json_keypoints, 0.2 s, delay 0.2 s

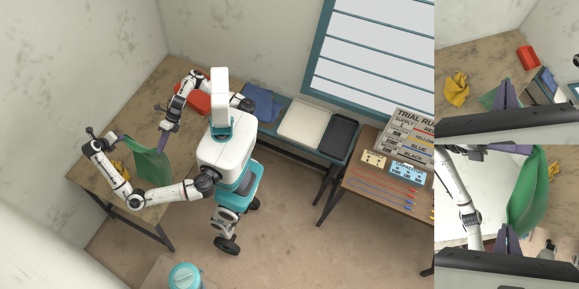R 324 170 1244, 15 66 -74, 5 -75 -66, 5. L 552 176 1217, 11 -69 -72, -50 -66 56, 3. Base. Camera -322 742 2596, 26 -45 -85, -90 -43 -4
{"right": {"points": [305.6, 90.9, 1332.1, 323.0, 179.3, 1251.9, 324.3, 160.9, 1235.6]}, "left": {"points": [538.9, 258.3, 1303.2, 546.3, 168.5, 1223.2, 557.7, 183.5, 1210.6]}, "base": [0.0, 0.0, 0.000]}

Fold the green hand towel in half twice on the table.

{"right": {"points": [305.9, 73.5, 1300.3, 322.0, 155.2, 1213.2, 322.0, 136.4, 1198.8]}, "left": {"points": [537.7, 233.0, 1266.4, 546.0, 144.0, 1185.6, 556.0, 157.3, 1174.5]}, "base": [-0.1, 0.0, 0.000]}
